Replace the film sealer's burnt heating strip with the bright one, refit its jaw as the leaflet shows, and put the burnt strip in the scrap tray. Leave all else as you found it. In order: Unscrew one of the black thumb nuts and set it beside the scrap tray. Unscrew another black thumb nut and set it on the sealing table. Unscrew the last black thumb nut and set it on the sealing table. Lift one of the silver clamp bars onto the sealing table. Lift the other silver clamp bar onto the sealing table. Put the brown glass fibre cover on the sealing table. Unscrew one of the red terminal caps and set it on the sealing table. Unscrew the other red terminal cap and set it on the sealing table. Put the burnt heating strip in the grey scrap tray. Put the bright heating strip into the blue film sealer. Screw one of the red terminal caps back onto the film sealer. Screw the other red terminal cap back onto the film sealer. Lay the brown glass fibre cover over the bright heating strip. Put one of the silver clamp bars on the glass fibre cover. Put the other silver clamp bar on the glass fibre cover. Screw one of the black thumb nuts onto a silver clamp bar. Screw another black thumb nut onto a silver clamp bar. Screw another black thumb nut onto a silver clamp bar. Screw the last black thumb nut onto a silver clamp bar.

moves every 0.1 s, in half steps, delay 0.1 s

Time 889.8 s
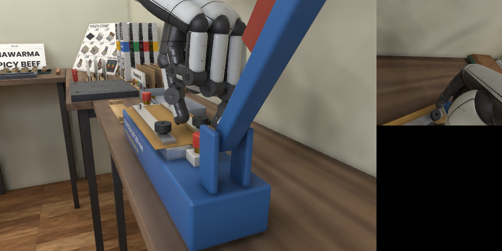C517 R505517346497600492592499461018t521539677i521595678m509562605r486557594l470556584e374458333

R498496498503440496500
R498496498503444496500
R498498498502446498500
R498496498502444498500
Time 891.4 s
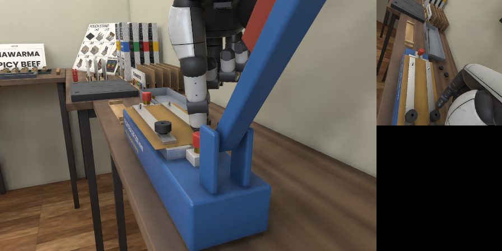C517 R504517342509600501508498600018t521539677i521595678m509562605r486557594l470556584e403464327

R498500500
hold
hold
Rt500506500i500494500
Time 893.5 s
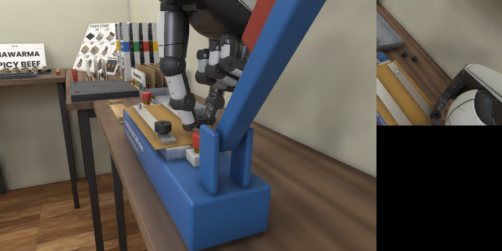C517 R503517344504600496579499562005t520548677i522586678m509562592r486559581l469559573e381458331

R498496502496558497500
R498498502496556499500
R498498500498556500500
R498498500498556498500
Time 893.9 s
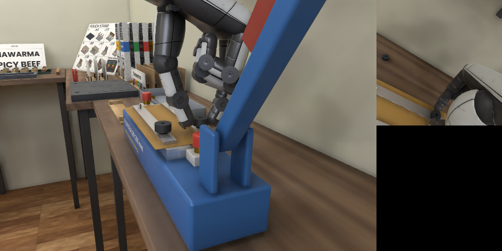C517 R504517345502600494598499522006t520548676i522586678m510564590r486560580l469560572e371458332

R498498502498554498500
R498498502498558500500
R498498502498560502500
R498498502496562501500
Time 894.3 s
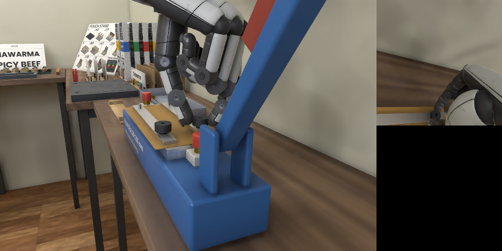C517 R504517346500600494598498480006t521548676i522586678m510564590r486561580l469560572e369458332

R498498500496574501500
R500500500498588502500
R500498500498582502500
R500498500498562502500
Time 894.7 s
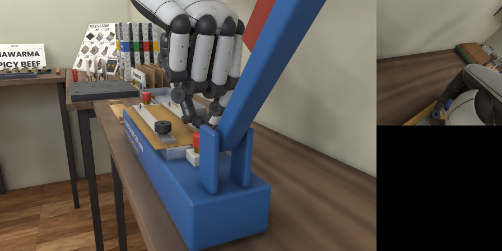C517 R505517346497600495572498431006t522548676i522586678m510564590r486561580l469560572e378458334

R500498500497534504500
R500498500497512504500
hold
hold
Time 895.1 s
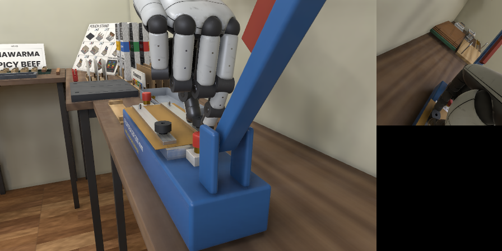C517 R506517346495600495549498413006t521548676i522586678m510564590r486561580l469560572e387459338

Rt502506499i500494498
Rt500501500i500499500
Rt500499500i500501500
Rt500499500i500502500
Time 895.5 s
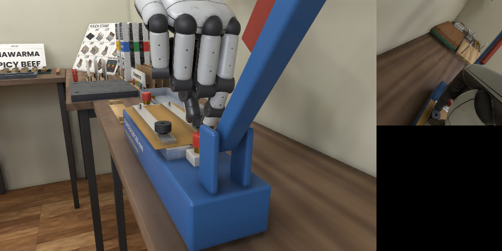C517 R506517346494600494549498413007t521547677i522587678m510564590r486561580l469560572e387459338

Rt500498500i500502500
Rt501498500i500502500
Rt500494500i499506500m500498504r500499502l501498503
Rm500497506r500499505l500498504
Rt500496500m500496507r500496507l501497508
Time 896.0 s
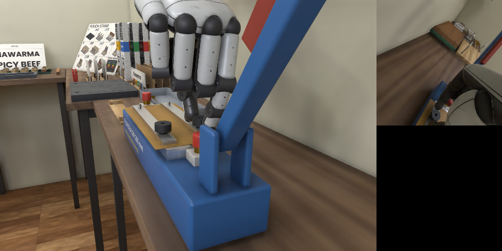C517 R506517346494600494549498413014t521542677i522592678m510563592r486560581l469558574e387459338

Rm499500509r500498508l500499505
Rm499501507r500499506l500500504
Rm499502505r500501505l500500502
Rm500500503r500500503l500500502
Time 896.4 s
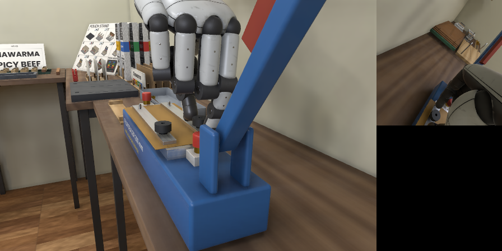C517 R506517346494600494549498413017t521539677i521595679m509561602r486557590l469557581e387459338

Rm500501503r500500503l501500502
R500498500502492500500l501500502
R500500500502474500500l501499501
R498500498500450500500m500500501l500499501
